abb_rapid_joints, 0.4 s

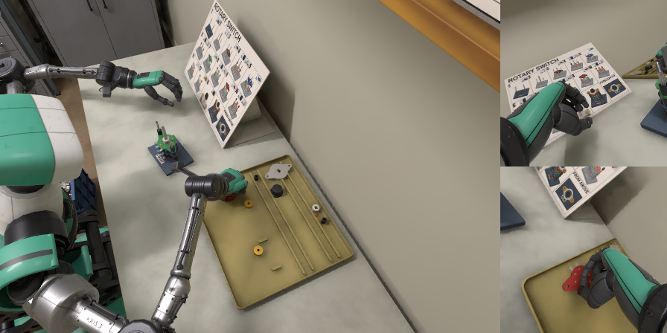R joints 131 58 -93 112 85 -63 29, 599 -141 4, 0 0 -100, 87 49 0, 0, tips 17 40 106, 20 51 107, 7 44 66, -10 40 59, -21 40 53. L joints 112 98 -78 134 76 -21 34, 569 224 78, 50 -43 -75, -75 22 -63, 20, tips 15 -30 124, 21 -64 125, 4 -65 125, -12 -65 122, -27 -67 109. Torso joints 49. Base. Camera 432 -577 806, 27 51 -82, 89 -45 2
T_ROB_R: MoveAbsJ [131.5,58.2,-93.3,112.5,85.0,-63.0,28.6], vmax, fine, tool0;
T_ROB_R: g_MoveTo 0.0;
T_ROB_R: Set_thumb [17.2,39.8,106.2];
T_ROB_R: Set_index [19.6,51.0,107.4];
T_ROB_R: Set_middle [6.8,43.5,66.0];
T_ROB_R: Set_ring [-9.7,40.3,58.5];
T_ROB_R: Set_little [-21.4,40.5,53.0];
T_ROB_L: MoveAbsJ [112.4,97.5,-77.8,133.8,75.5,-20.6,34.2], vmax, fine, tool0;
T_ROB_L: g_MoveTo 19.7;
T_ROB_L: Set_thumb [14.8,-29.5,124.3];
T_ROB_L: Set_index [21.0,-63.9,125.2];
T_ROB_L: Set_middle [4.1,-64.6,124.9];
T_ROB_L: Set_ring [-12.4,-65.0,121.7];
T_ROB_L: Set_little [-27.4,-67.1,109.3];
Set_torso [48.6];
Set_base [0.0,0.0,0.0];

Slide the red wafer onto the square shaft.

T_ROB_R: MoveAbsJ [132.0,57.9,-92.6,111.9,85.8,-63.9,28.2], vmax, fine, tool0;
T_ROB_R: g_MoveTo 36.2;
T_ROB_R: Set_thumb [12.7,10.2,112.7];
T_ROB_R: Set_index [14.9,83.4,113.5];
T_ROB_R: Set_middle [6.6,43.2,74.6];
T_ROB_R: Set_ring [-9.7,40.3,63.7];
T_ROB_R: Set_little [-21.4,39.5,59.0];
T_ROB_L: g_MoveTo 20.0;
T_ROB_L: Set_thumb [14.8,-29.3,124.3];
T_ROB_L: Set_index [21.0,-64.0,125.3];
T_ROB_L: Set_middle [4.1,-64.1,124.9];
T_ROB_L: Set_ring [-12.5,-65.2,121.7];
Set_base [0.1,0.0,0.0];
